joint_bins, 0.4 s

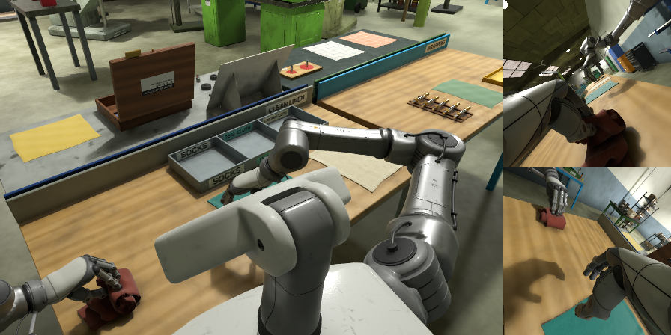R joints 64 72 -54 118 -93 58 -172, 512 -150 113, 0 0 -100, 61 79 0, 59, tips 12 13 134, 25 88 136, 7 88 135, -12 89 131. L joints 21 82 -29 130 135 -26 -60, 485 201 60, 19 -57 -80, -25 76 -60, 6, tips 16 -33 135, 27 -54 136, 7 -56 137, -12 -53 132. Torso joints 655. Base. Camera -124 123 755, 74 -34 -58, -43 -90 -1

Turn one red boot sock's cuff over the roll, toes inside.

128 128 128 128 128 128 128 146 128 128 128 128 128 128 128 128 128 128 128 128 106 122 148 122 142 121 109 1 128 128 128 128 128 128 128 128 128 128 128 128 128 128 128 128
